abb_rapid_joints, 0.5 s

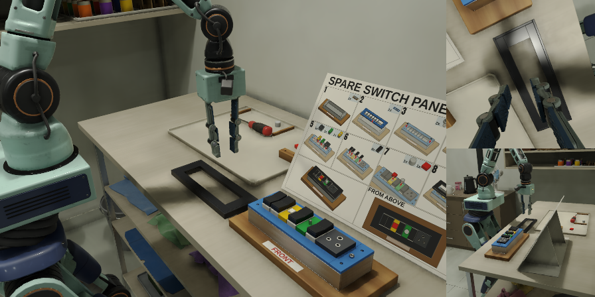R joints -10 20 -33 121 16 43 66, 405 -132 129, 0 0 -100, -99 16 0, 34. Torso joints 380. Base. Camera -73 -866 545, 49 76 -44, 82 -56 -6
MoveAbsJ [-9.6,20.1,-33.0,121.2,15.8,42.6,65.7], vmax, fine, tool0;
g_MoveTo 34.2;
Set_torso [379.7];
Set_base [0.0,0.0,0.0];

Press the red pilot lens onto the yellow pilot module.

MoveAbsJ [-14.0,31.9,-29.5,102.4,20.3,51.1,79.5], vmax, fine, tool0;
Set_base [0.1,0.1,0.0];
